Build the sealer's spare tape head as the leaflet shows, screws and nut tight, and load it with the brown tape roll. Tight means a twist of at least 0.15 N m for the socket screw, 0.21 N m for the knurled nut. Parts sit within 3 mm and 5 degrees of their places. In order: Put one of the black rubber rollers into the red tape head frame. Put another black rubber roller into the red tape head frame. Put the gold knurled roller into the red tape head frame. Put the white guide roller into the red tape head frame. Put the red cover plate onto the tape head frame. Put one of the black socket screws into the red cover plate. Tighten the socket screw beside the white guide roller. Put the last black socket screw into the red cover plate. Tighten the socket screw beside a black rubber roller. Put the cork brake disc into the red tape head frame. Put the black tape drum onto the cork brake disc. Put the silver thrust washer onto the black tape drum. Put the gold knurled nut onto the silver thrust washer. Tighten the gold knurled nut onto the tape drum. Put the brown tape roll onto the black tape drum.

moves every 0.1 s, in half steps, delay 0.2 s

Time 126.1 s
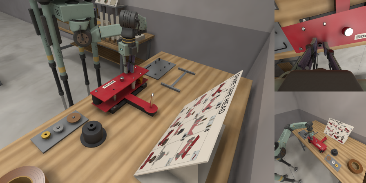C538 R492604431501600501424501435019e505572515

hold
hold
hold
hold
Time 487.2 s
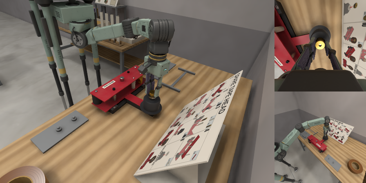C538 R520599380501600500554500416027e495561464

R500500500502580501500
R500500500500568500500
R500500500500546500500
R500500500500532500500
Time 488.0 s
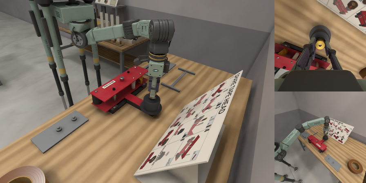C538 R520600381501600500479500402027e495562464

R500500500502528501500
R500500500502528501500
R500500500500490500500
hold
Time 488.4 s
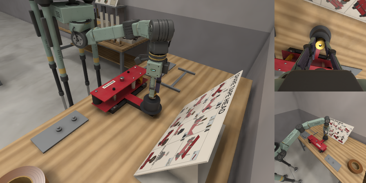C538 R520600381501600500462501407027e495562464

hold
hold
hold
R500500500500500500515
hold
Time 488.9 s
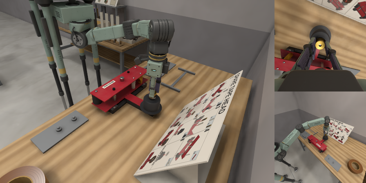C538 R520600381501600500468501405027e495562464

hold
hold
hold
hold
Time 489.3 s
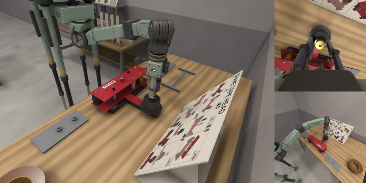C538 R520600381501600500468501405042e495562464

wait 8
R500500500500486500500
R500500500500462500500
R500500500500444500500
R500500500498440499500
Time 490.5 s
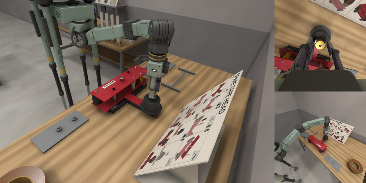C538 R520600381501600500481501402042e495562464

R500500500498438499500
R502500501500438500500
R500500500500454500500
R500500500500478500500
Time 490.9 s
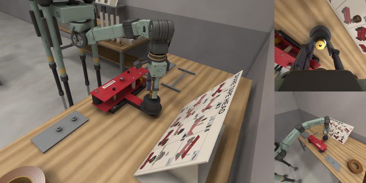C538 R520600381501600501527500404042e495561464

R499500502500494500500
hold
R500500500
hold
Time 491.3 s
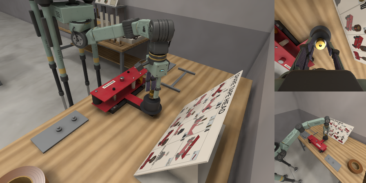C538 R520600381501600501537500407042e495561464

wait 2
R500500500500500500460
R500500500500500500460
R500500500500500500460
R500500500500500500465
hold
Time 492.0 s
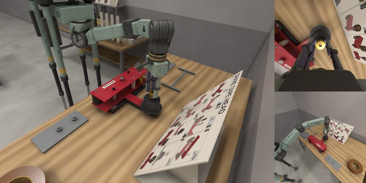C538 R520600381501600501536500407031e495561464

hold
hold
R500500500
hold
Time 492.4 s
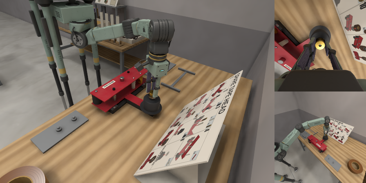C538 R520600380502600500536500407027e495561464

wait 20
R500500500500506500500
R500500500500514500500
R500500500500520500500
R500500500500520500500
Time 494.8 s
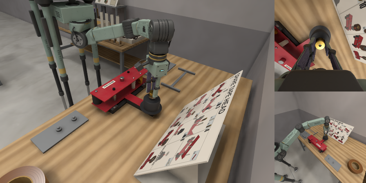C538 R520600380502600500532500405027e495561464

R502500501500514500500
R502500501500510500500
R500500500500510500500
R500500500500510500500
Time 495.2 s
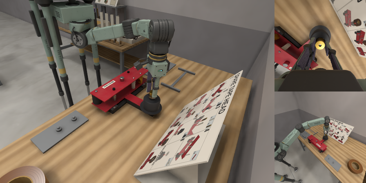C538 R520600380501600500523500403027e495561464

R500500500500508500500
R500500500500508500500
R502500501500508500500
R500500500500510500500
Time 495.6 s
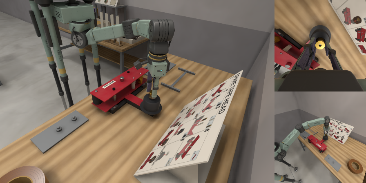C538 R520600380501600500518500402027e495561464

R500500500500498500500
hold
hold
hold
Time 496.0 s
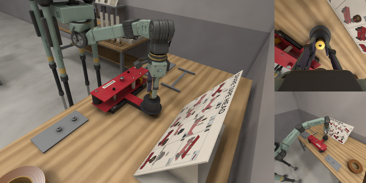C538 R520600381501600500516500401027e495562464

hold
R500500500500498500515
hold
hold
hold
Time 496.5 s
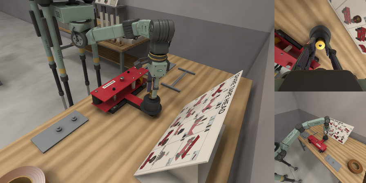C538 R520600381501600500517500401032e495561464

hold
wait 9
R500490500500500500516
R498478499
R494466498
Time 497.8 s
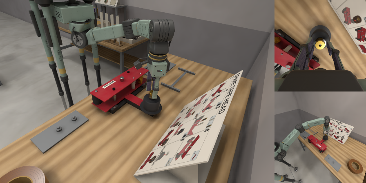C538 R520599381501600500517500401042e495561464

R489462496500502500500
R476472490500504500500
R465484484499504502500
R467494484
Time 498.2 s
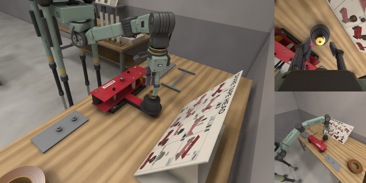C538 R518592380501600500516500401058e493558462

R474498489500502500500
R486500493
R494500498
hold
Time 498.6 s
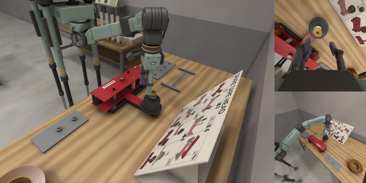C538 R512591377500600500515500401058e492557461

hold
hold
B501496500
B503489500
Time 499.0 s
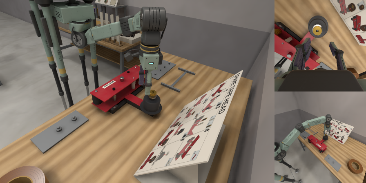C538 R511591377500600500514500401058e492557461

R499500497 B504482500
B506475500
B507469500
B508465500
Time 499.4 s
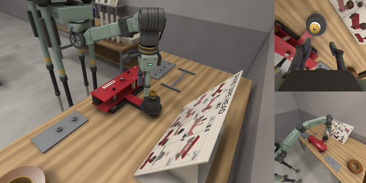C538 R509591373500600500514500401058e490557457

B509462499
B509461499
B509462500
B509464500
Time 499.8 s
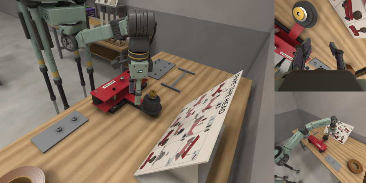C538 R499591358500600500514500401058e478557441

B508468500
B507472500
B505479500
B503486500
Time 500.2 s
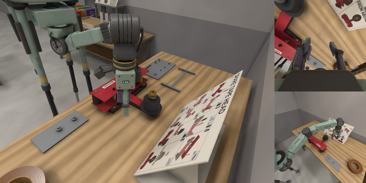C538 R490591345500600500514500401058e470557428

B501493500
hold
hold
hold
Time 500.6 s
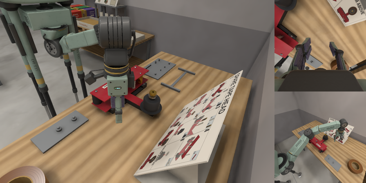C538 R487591341501600500514500401058e468557425

hold
R491500495500500500492
R482502490
R472502484
